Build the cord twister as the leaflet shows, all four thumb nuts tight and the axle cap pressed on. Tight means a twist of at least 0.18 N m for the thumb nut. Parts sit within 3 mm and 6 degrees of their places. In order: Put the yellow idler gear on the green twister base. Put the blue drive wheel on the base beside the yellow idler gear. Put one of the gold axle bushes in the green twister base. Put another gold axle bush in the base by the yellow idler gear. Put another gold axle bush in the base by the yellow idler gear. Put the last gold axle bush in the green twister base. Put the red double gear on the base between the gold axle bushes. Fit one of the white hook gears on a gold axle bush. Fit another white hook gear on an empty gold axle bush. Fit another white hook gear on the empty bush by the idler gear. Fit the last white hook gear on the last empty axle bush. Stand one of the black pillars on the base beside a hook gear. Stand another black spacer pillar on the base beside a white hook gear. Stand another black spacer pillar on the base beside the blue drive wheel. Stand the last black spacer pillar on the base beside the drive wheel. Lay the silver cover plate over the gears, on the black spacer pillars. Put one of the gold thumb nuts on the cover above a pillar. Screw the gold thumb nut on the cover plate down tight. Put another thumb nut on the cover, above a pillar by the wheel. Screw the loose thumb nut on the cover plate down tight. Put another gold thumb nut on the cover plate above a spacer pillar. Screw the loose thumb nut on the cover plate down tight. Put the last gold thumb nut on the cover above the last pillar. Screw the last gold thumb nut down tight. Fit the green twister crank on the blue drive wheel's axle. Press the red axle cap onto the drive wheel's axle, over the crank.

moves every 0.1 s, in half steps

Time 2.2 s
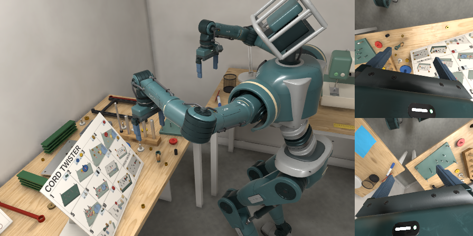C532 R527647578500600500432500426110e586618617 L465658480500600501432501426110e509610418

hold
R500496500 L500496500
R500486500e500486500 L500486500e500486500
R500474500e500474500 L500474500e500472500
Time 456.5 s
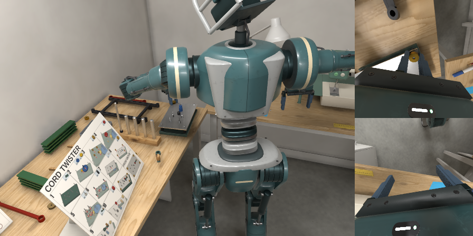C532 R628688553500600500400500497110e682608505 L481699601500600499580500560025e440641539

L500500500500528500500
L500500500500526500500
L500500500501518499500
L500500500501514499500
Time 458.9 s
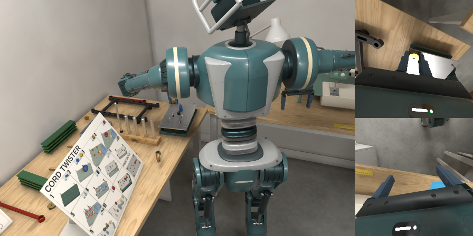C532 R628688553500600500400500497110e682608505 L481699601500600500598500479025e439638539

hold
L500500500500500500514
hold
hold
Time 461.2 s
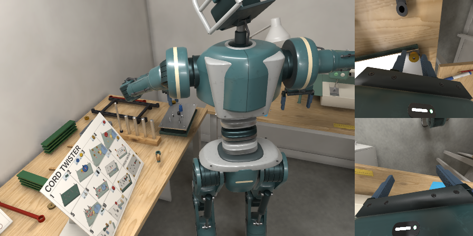C532 R628688553500600500400500497110e682608505 L481699601501600499561500579039e441643538

L501500501500440500500
L500500500499440501500
L499500499499440501500
L499500499500440500500
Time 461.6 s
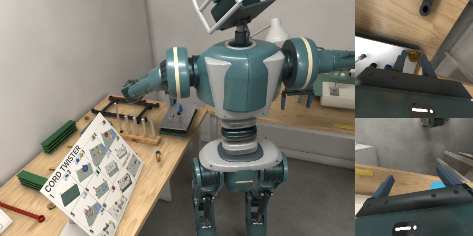C532 R628688553500600500400500497110e682608505 L481699601501600499519501598039e442645537

L500500500500440500500
L501500501500440500500
L500500500500440500500
L500502500499440501500
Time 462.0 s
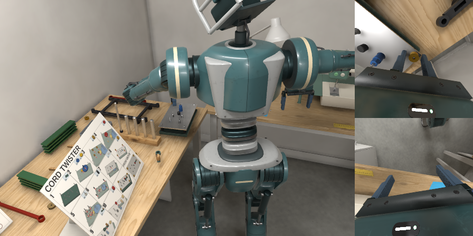C532 R628688553500600500400500497110e682608505 L482699601501600500473501596039e443647536

L500500500500440500500
L500500500500440500500
L500500500499440499500
L500500500499440499500
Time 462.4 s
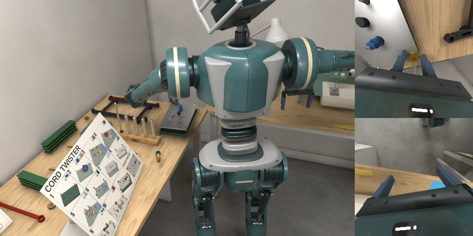C532 R628688553500600500400500497110e682608505 L482699601502600500433502574039e445650536

L500500500499440501500
L501500499499440501500
L500500500500440500500
L499500501500440500500
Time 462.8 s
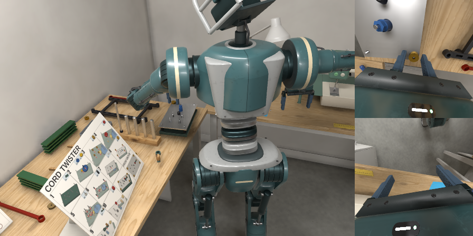C532 R628688553500600500400500497110e682608505 L482699602502600500407502536039e447653535

L500500500500454500500
L501500499500478500500
hold
hold
hold
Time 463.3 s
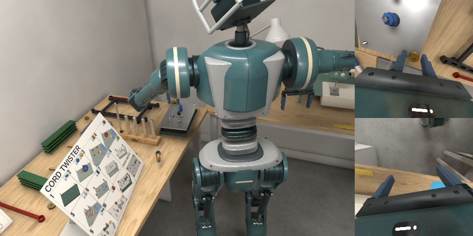C532 R628688553500600500400500497110e682608505 L482699601502600500402502521039e448654535

L500500500500500500500
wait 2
L499500501500500500497
hold
L500500500
L500500500500500500497
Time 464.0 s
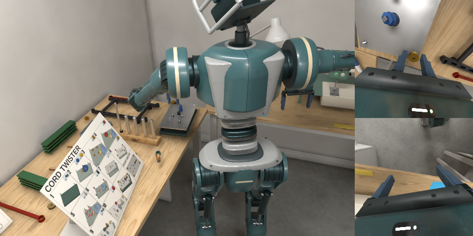C532 R628688553500600500400500497110e682608505 L482699602502600500402502521036e448654535

hold
L500500500500500500497
hold
L500500500500500500497
